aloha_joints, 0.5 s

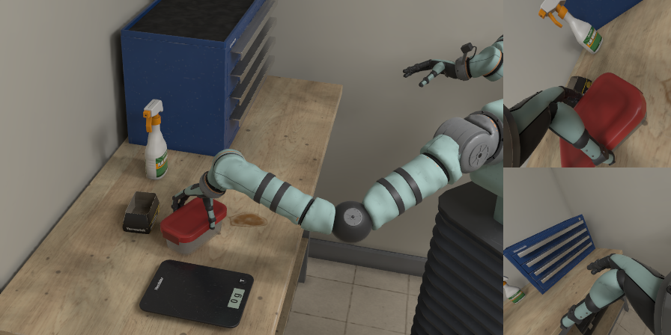R joints 93 50 -71 142 59 -94 -163, 389 43 279, 26 87 -42, 94 -33 -9, 81, tips 13 -10 103, 18 89 104, 3 90 105. L joints 3 63 32 71 -149 80 144, 374 729 61, -4 12 -99, -93 -37 -1, 81, tips 13 14 101, 18 -94 102, 4 -93 103. Torso joints 287. Camera -782 1320 1026, 71 -46 -53, -53 -85 3
[0.046, 1.093, 0.565, 1.239, -2.599, 1.393, 2.522, 1.00, 0.013, 0.014, 0.101, 0.018, -0.094, 0.102, 0.004, -0.093, 0.103, 1.631, 0.868, -1.236, 2.483, 1.024, -1.643, -2.848, 1.00, 0.013, -0.010, 0.103, 0.018, 0.089, 0.104, 0.003, 0.090, 0.105, 0.287]

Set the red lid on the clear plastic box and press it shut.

[0.053, 1.077, 0.559, 1.221, -2.600, 1.371, 2.515, 0.99, 0.013, 0.009, 0.102, 0.018, -0.085, 0.105, 0.004, -0.090, 0.104, 1.634, 0.862, -1.237, 2.476, 1.025, -1.643, -2.850, 1.00, 0.013, -0.010, 0.103, 0.018, 0.089, 0.104, 0.003, 0.090, 0.105, 0.287]
